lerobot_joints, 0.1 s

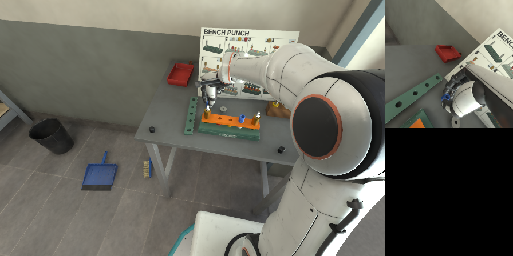R joints -17 11 110 5 27 -25, 630 212 32, 0 0 -100, 91 42 0, 12, tips 22 50 176, 33 84 178, 9 81 177, -14 57 90, -30 56 81. Torso joints 376. Base. Camera 16 172 597, 62 12 -78, 19 -98 0
{"j1.pos": -16.6, "j2.pos": 10.5, "j3.pos": 109.8, "j4.pos": 5.5, "j5.pos": 27.1, "j6.pos": -24.7, "grip.pos": 9, "thumb_x.pos": 21.8, "thumb_y.pos": 49.5, "thumb_z.pos": 175.7, "index_x.pos": 33.4, "index_y.pos": 83.7, "index_z.pos": 177.8, "middle_x.pos": 8.7, "middle_y.pos": 81.4, "middle_z.pos": 177.3, "ring_x.pos": -13.8, "ring_y.pos": 56.8, "ring_z.pos": 89.8, "little_x.pos": -29.8, "little_y.pos": 55.8, "little_z.pos": 80.8, "t1.pos": 376.4, "forward.pos": 0.0, "left.pos": 0.0, "turn_left.pos": 0.0}

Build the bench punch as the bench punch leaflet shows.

{"j1.pos": -16.5, "j2.pos": 10.4, "j3.pos": 109.7, "j4.pos": 5.4, "j5.pos": 27.3, "j6.pos": -24.7, "grip.pos": 0, "thumb_x.pos": 22.4, "thumb_y.pos": 56.2, "thumb_z.pos": 173.6, "index_x.pos": 32.5, "index_y.pos": 78.9, "index_z.pos": 176.6, "middle_x.pos": 8.7, "middle_y.pos": 76.3, "middle_z.pos": 175.7, "ring_x.pos": -13.8, "ring_y.pos": 56.9, "ring_z.pos": 85.8, "little_x.pos": -28.8, "little_y.pos": 56.8, "little_z.pos": 77.2, "t1.pos": 376.5, "forward.pos": 0.0, "left.pos": 0.0, "turn_left.pos": 0.0}
